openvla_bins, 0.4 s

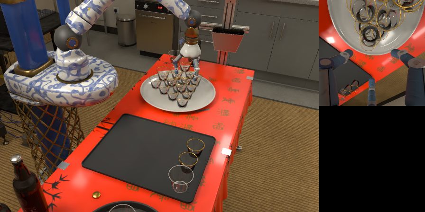R 139 -158 1354, 0 81 58, 99 7 -9, 99, tips 0 -58 146, 50 29 146, -50 29 147. Base. Camera 865, 1 -81 -58

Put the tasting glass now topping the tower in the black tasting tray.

126 69 174 127 130 130 180 128 128 128 128 128 128 128 128 128 128 128 128
